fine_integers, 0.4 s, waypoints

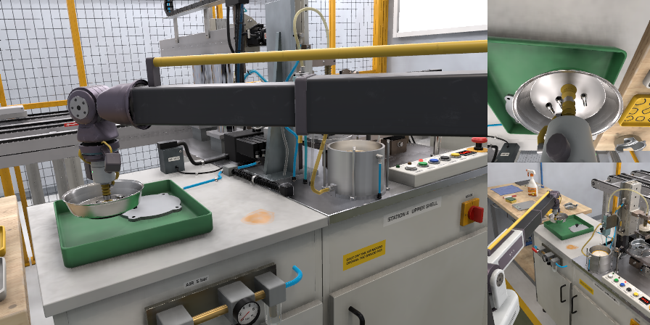R 1023 -86 75, 0 1 -100, 50 87 0, 0. Camera 577 538 338, 26 -93 -26, -96 -26 -6
102317,-8574,7456,-8123,-30308,-70,0

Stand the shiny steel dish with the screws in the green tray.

102739,-8292,7330,-8137,-30349,-66,0
